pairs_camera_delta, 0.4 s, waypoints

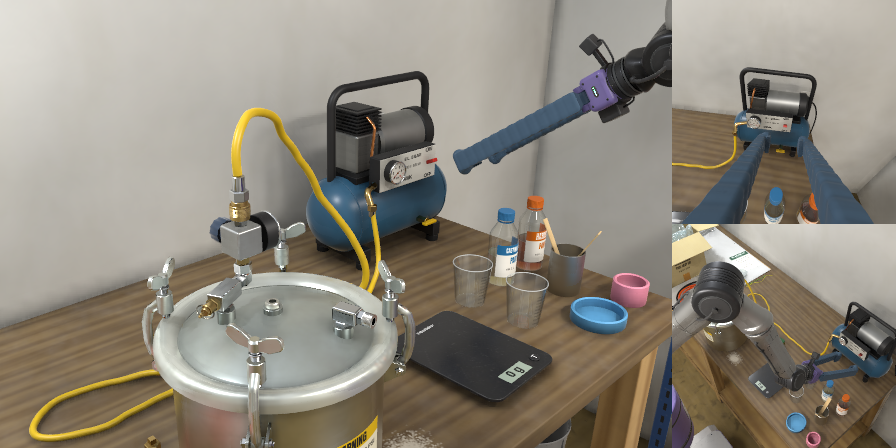R 283 -134 1350, -55 30 78, 74 -26 62, 70. Camera 642, 0 -92 -39

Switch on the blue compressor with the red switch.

done
